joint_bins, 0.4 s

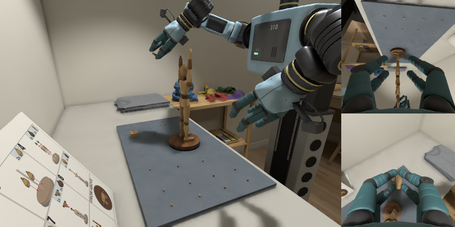R joints 112 18 -97 101 -116 101 16, 542 -67 1147, 66 -34 -67, -46 -89 0, 1, tips 19 -9 130, 19 8 130, -19 13 131, -19 -12 131. L joints 117 103 -120 116 -58 71 21, 382 321 1005, 16 -65 -74, 97 24 0, 41, tips 18 28 131, 19 -29 131, -19 -28 131, -19 28 131. Torso joints 719. Base. Camera 634 685 1165, -18 -93 -34, -98 19 -2

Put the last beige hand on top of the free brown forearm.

144 133 115 171 88 127 138 2 128 128 128 128 128 128 128 128 128 128 128 128 128 128 128 128 128 128 128 93 128 128 128 128 128 128 128 128 128 128 128 128 128 128 128 128
